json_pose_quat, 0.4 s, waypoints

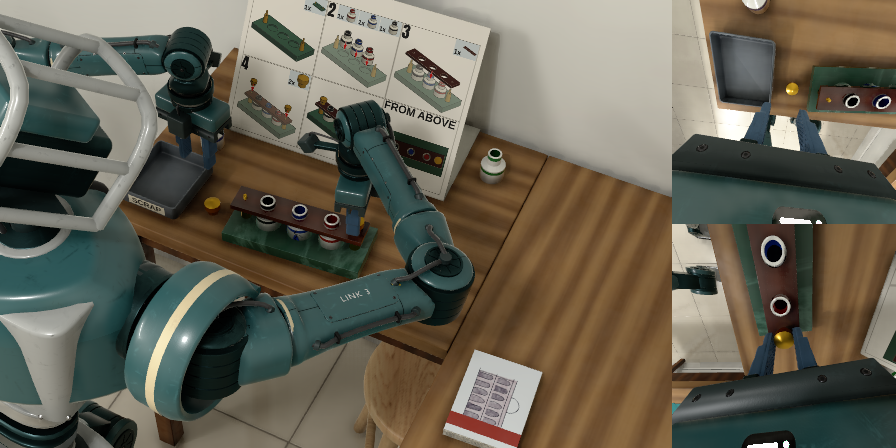R 509 -158 87, 0 1 -100, 95 31 0, 26. L 457 107 132, 0 0 -100, 0 -100 0, 37. Base. Camera -505 -719 1412, 56 33 -76, 53 -85 2
{"right": {"position": [0.509, -0.158, 0.087], "rotation": [0.002, -0.587, -0.810, -0.002], "gripper": 0.026}, "left": {"position": [0.457, 0.107, 0.132], "rotation": [0.002, -1.000, -0.001, 0.002], "gripper": 0.037}, "base": [0.000, 0.000, 0.000]}

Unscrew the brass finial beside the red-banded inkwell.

{"right": {"rotation": [0.002, -0.298, -0.955, -0.002], "gripper": 0.021}}
